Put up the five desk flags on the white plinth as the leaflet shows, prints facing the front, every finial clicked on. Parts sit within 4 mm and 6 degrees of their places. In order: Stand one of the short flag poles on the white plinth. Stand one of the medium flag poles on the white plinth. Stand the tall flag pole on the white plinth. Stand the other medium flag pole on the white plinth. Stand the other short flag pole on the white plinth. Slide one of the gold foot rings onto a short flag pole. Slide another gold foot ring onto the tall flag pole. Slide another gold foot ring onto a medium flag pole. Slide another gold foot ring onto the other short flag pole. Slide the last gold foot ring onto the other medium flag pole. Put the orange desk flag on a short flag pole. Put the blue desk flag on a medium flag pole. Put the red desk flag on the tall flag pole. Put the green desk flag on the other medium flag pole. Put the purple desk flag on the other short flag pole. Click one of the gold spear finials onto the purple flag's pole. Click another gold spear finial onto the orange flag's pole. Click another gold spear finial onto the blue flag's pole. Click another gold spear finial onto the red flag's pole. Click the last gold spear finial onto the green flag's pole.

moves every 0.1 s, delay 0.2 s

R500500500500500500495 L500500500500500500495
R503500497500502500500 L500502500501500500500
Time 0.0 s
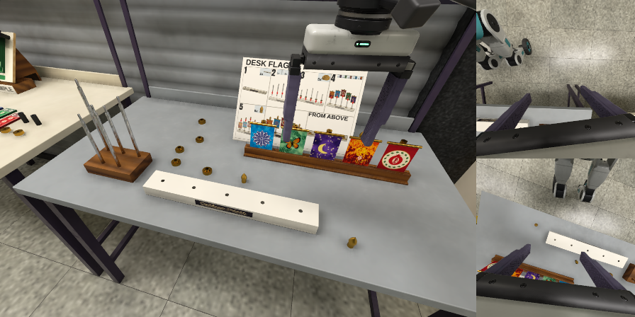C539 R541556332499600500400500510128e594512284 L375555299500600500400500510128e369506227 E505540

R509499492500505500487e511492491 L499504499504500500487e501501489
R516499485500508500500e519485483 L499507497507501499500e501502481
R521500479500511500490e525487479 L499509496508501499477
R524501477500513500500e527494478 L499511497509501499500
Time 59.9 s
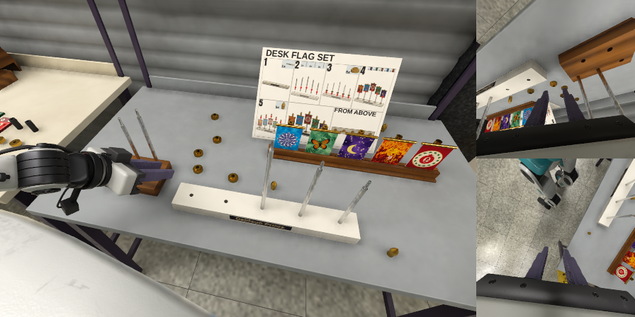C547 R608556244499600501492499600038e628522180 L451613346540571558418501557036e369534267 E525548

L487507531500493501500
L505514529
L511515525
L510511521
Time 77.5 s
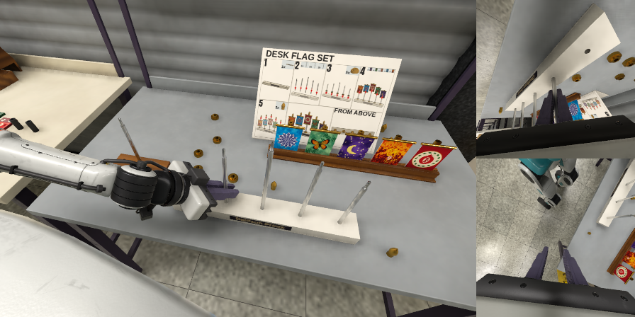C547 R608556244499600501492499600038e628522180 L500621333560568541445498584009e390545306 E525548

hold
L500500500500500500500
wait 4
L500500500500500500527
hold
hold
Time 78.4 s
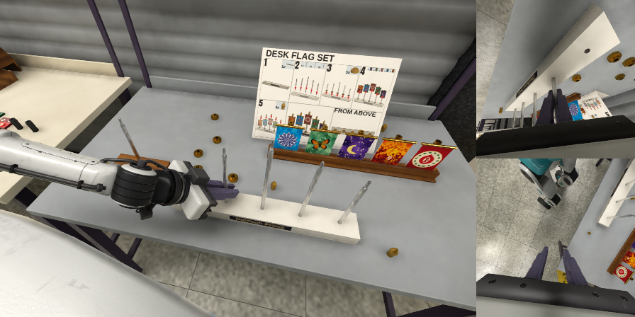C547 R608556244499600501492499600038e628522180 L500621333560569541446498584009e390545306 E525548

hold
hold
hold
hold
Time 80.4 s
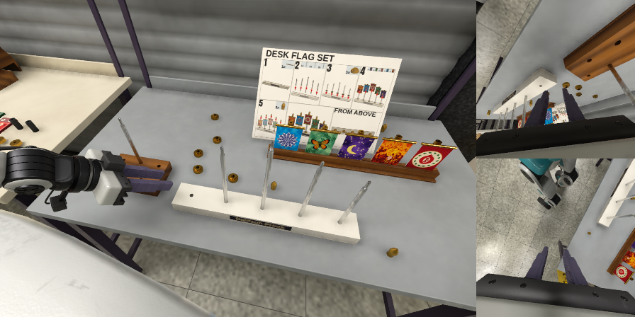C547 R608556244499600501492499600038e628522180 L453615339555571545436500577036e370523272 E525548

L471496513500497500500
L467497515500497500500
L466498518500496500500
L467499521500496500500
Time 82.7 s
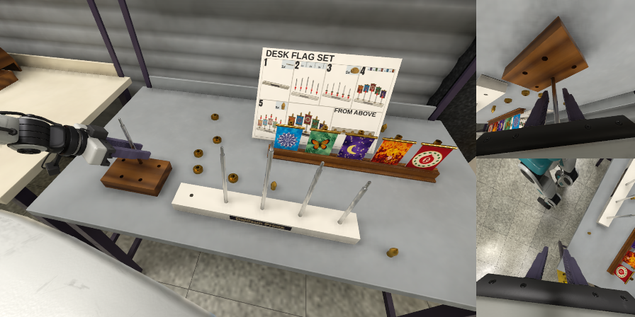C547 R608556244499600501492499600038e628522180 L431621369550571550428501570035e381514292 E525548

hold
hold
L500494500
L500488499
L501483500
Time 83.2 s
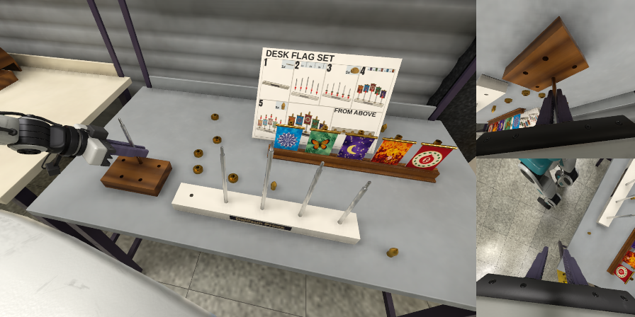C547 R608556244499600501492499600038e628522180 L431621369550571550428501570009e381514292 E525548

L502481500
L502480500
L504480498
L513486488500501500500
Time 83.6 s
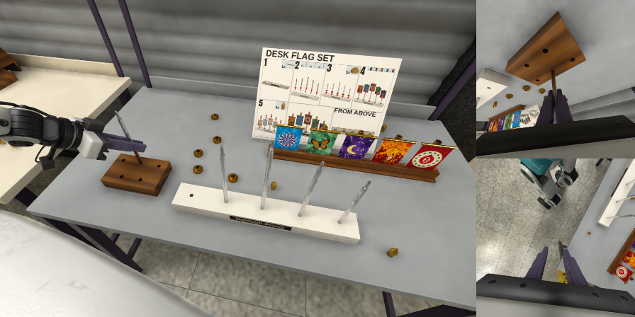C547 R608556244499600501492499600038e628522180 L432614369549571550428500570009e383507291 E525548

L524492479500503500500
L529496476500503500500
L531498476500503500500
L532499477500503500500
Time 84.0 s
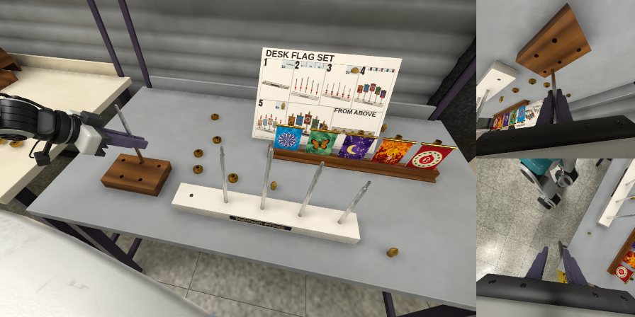C547 R608556244499600501492499600038e628522180 L437607364550571550430500571009e383501287 E525548

L532501478500503500500
L534502478500504500500
L535502478500504500500
L535501478500503500500
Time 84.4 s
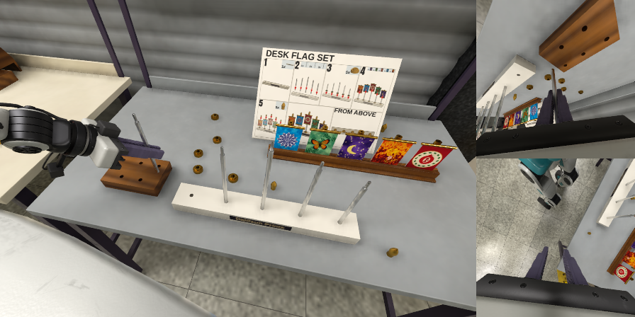C547 R608556244499600501492499600038e628522180 L451607353552571548433500574009e378508282 E525548

L534500477500503499500
L533499477500504499500
L530500479500504500500
L519505488
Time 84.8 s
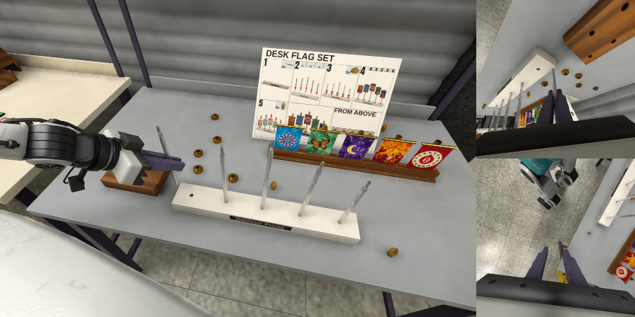C547 R608556244499600501492499600038e628522180 L467607343555571545437500577009e375519282 E525548

L507511496
L501511499
L499508500
hold
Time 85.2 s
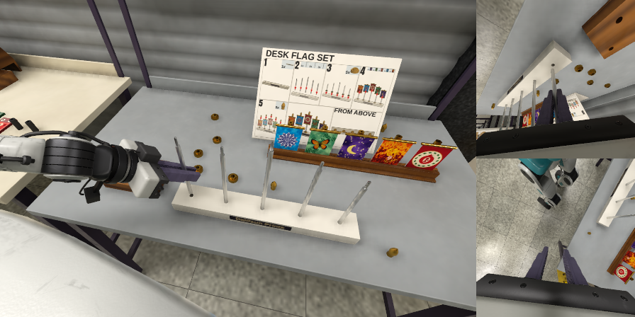C547 R608556244499600501492499600038e628522180 L476610338556571543439500580009e375527286 E525548

L500501500
hold
hold
L499501501
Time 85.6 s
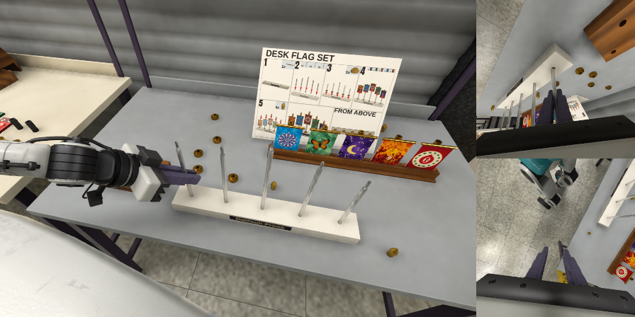C547 R608556244499600501492499600038e628522180 L475612338556571543439500580009e375529286 E525548

L498502502
L498501502
hold
hold
hold
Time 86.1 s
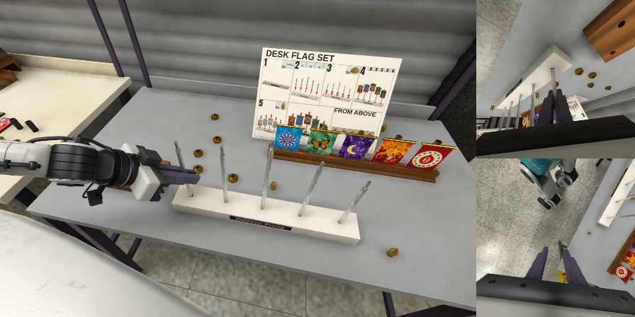C547 R608556244499600501492499600038e628522180 L475612338556571543439500580009e375529286 E525548

L500501500
hold
L500502501
L500502501
L500503500
L500504500
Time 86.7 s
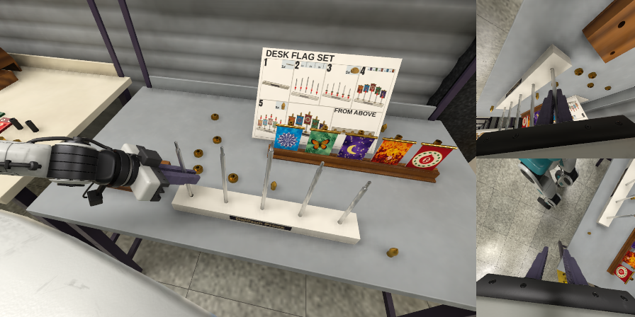C547 R608556244499600501492499600038e628522180 L475613338556571543439500580009e375529286 E525548

L499505500
L499505501
L499506501
L499506500
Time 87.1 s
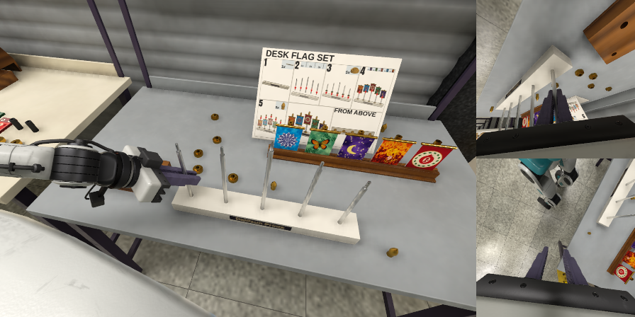C547 R608556244499600501492499600038e628522180 L475614338557570543439500580009e375530287 E525548

L499506500
L499506500
L499506501
L499506501
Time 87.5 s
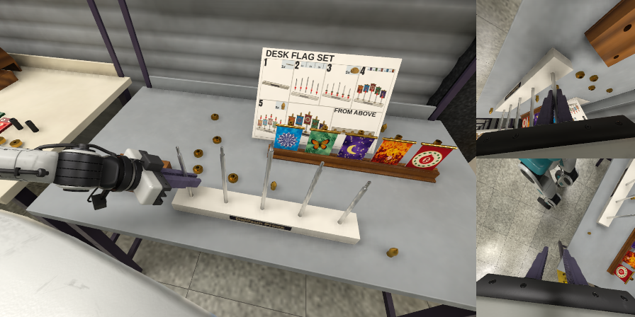C547 R608556244499600501492499600038e628522180 L475617339557570543439500580009e375532287 E525548

L499506501
L500506501
L500506500
L500505500
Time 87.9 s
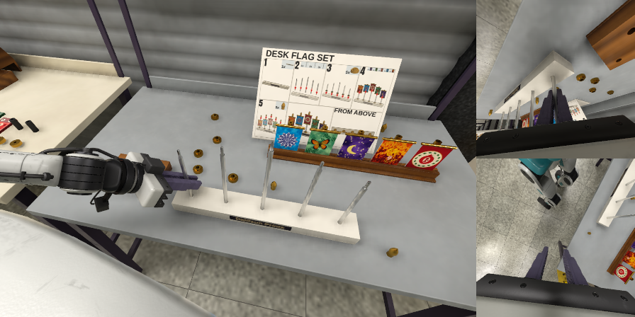C547 R608556244499600501492499600038e628522180 L475620339557570543439500580009e376534288 E525548

L500500500
hold
hold
hold
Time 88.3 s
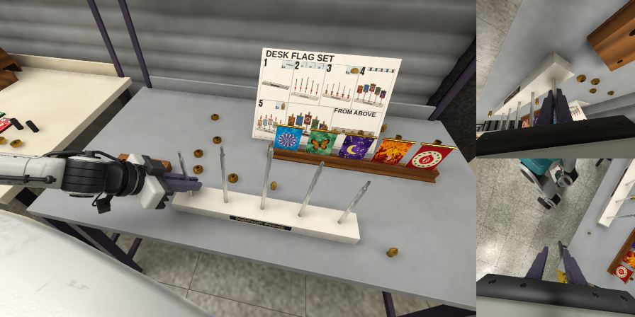C547 R608556244499600501492499600038e628522180 L475621339556570543439500579009e376535288 E525548

hold
hold
L500500501500500500527
hold
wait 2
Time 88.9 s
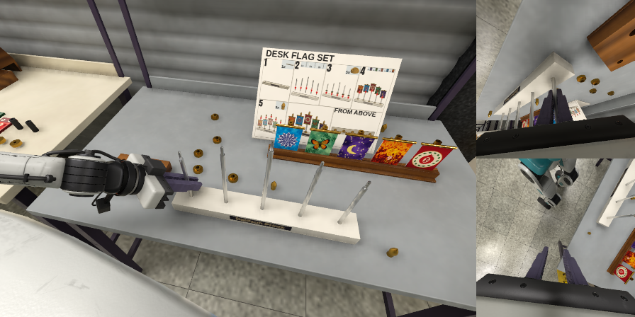C547 R608556244499600501492499600038e628522180 L475621339556571543439500580009e376535288 E525548

L500500500
hold
hold
hold
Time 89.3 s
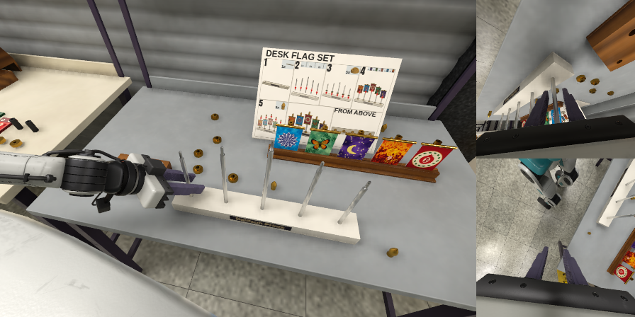C547 R608556244499600501492499600038e628522180 L475621339556571543439500579036e376535288 E525548

hold
L493499495
L485497489
L480496484
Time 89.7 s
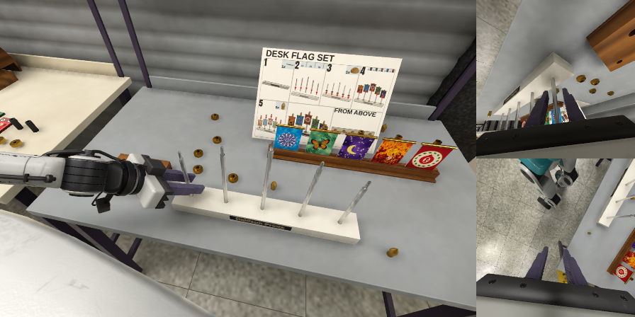C547 R608556244499600501492499600038e628522180 L475621339556571543439500579036e376534288 E525548

L477495484500501500505
L477497495499505501500
L479499509498510503509
L481500516498513503500
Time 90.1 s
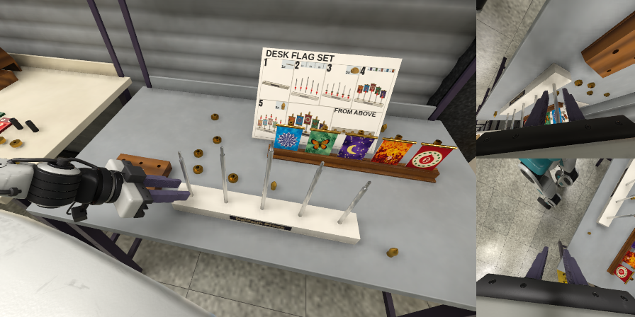C547 R608556244499600501492499600038e628522180 L465619333557571542441500580036e374524283 E525548

L484499517498513503500
L491500518498513503500
L499502520498513504504
L503505523499512504500
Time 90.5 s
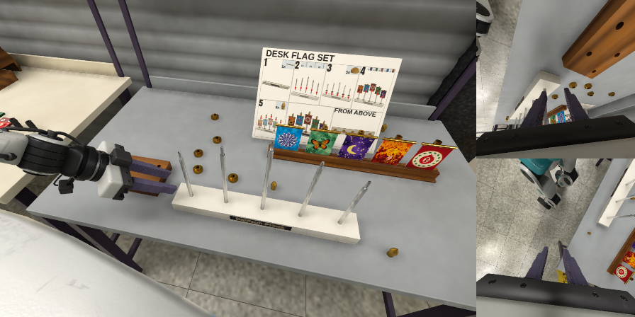C547 R608556244499600501492499600038e628522180 L457618340560575529457500590045e380511288 E525548

L505506524499512504500
L505506524499513503500
L506505525499513503500
L510507525499512504500
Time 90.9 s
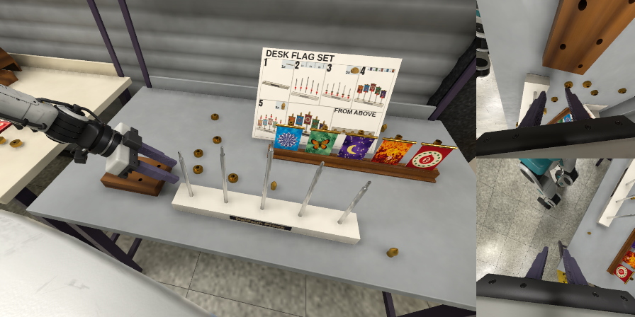C547 R608556244499600501492499600038e628522180 L459620350560579515476500597049e392506302 E525548

L516510524500511503505
L521513520500510502500
L523515516501508502500
L518514509501505501497
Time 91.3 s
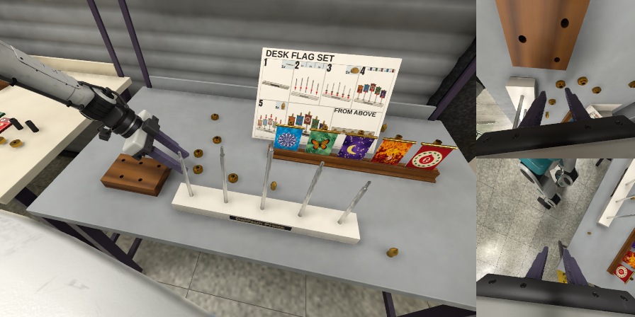C547 R608556244499600501492499600038e628522180 L465624360558581503494501600050e405510314 E525548

L510513503
L504510501
L500506501
L499503501
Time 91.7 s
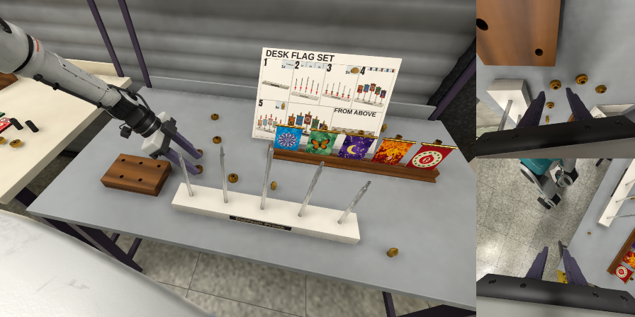C547 R608556244499600501492499600038e628522180 L472630363557582499501501600054e414516321 E525548

hold
hold
hold
L500502500e504499502
L501504500e510499504
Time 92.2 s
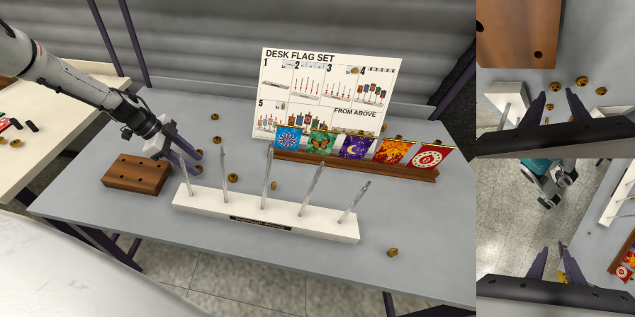C547 R608556244499600501492499600038e628522180 L472632364557582499501500600052e414517322 E525548

L501505499499500500500e519497507
L500504501500500500500e527493508
L500502503e519495505
L500501502e505499501
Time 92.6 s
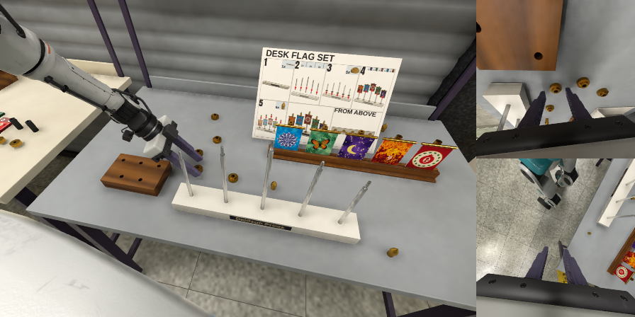C547 R608556244499600501492499600038e628522180 L472633363557582499501501600052e418516323 E525548

L499500502501499500500e500499500
Le501499500
hold
hold
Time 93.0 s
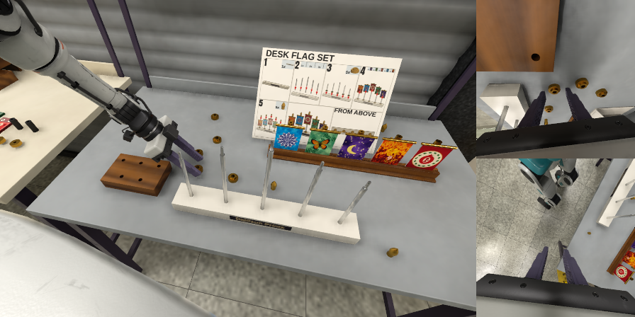C547 R608556244499600501492499600038e628522180 L472634365557582500500499600052e423515325 E525548

hold
hold
L500500500500500500460
L500500500500500500460
L500500500500500500460
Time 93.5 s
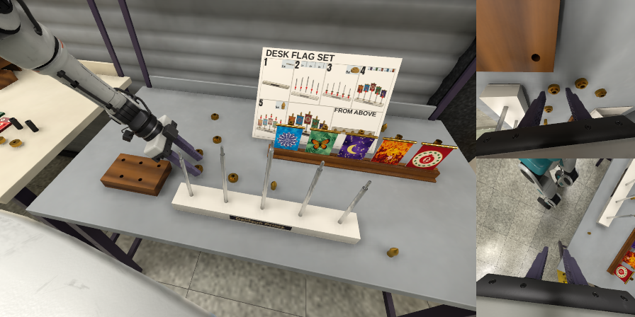C547 R608555244499600501492499600038e628522180 L472633365557582501500499600052e423515325 E525548

L500500500500500500460
hold
hold
hold
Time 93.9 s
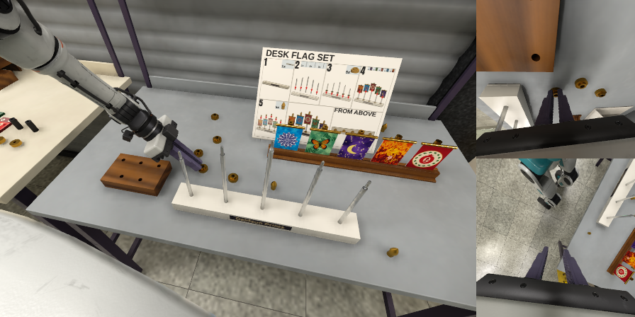C547 R608555244499600501492499600038e628522180 L472633365557582501500499600012e423515325 E525548

hold
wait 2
L500496500
L500492500500500500540e496494497
L500493500500500501540e494496497
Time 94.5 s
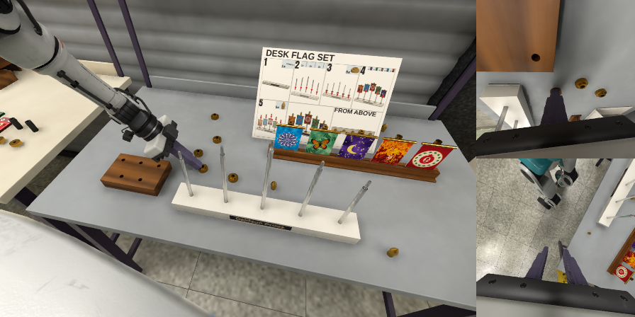C547 R608555244499600501492499600038e628522180 L472633365557582501500499600000e423515325 E525548

L501496500500500500540e495498498
L501498500500500500540e498500500
L500500500500500500540
L500500500500500500535
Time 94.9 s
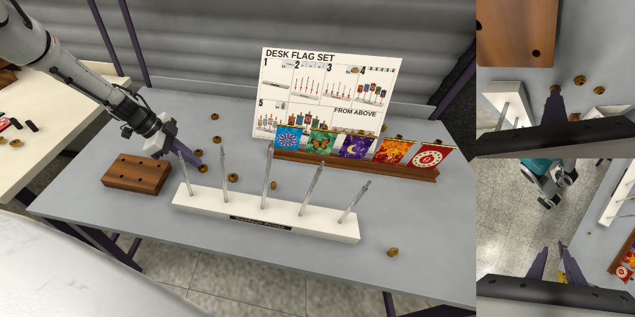C547 R608556244499600501492499600038e628522180 L472631365557582501500499600000e421513324 E525548

hold
L500500500
hold
hold
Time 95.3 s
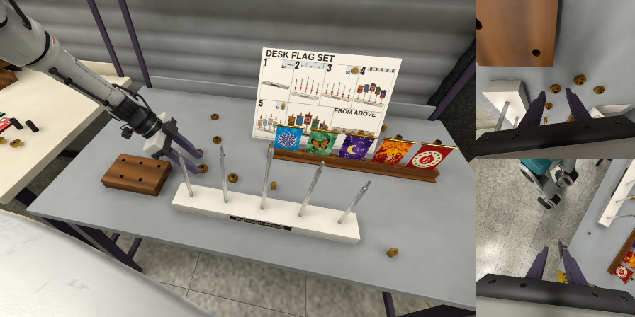C547 R608556244499600501492499600038e628522180 L472631365557582501500499600051e421513323 E525548

hold
L501501500500498500500
L503502501499493500500
L505502502499489500500
L505501501500488500500
L505501501500488499500
L505502502500489499500
